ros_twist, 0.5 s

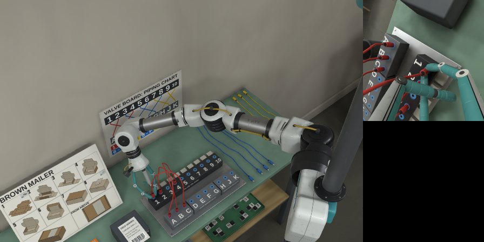R 596 -90 71, -42 24 -88, 70 -53 -48, 39, tips 0 53 154, 10 7 203, -10 8 203. Base. Camera 153 752 1565, 23 -63 -74, -95 -32 -2

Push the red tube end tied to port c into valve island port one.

twist: {linear: {x: 0.000, y: 0.000, z: 0.000}, angular: {x: 0.00, y: 0.00, z: 0.00}}
gripper: {position: 0.047}
thumb: {thumb_x: 0.000, thumb_y: 0.000, thumb_z: 0.000}
index: {index_x: 0.050, index_y: 0.007, index_z: 0.012}
middle: {middle_x: -0.051, middle_y: 0.008, middle_z: 0.012}
cmd_vel: {linear: {x: 0.000, y: 0.000}, angular: {z: 0.000}}
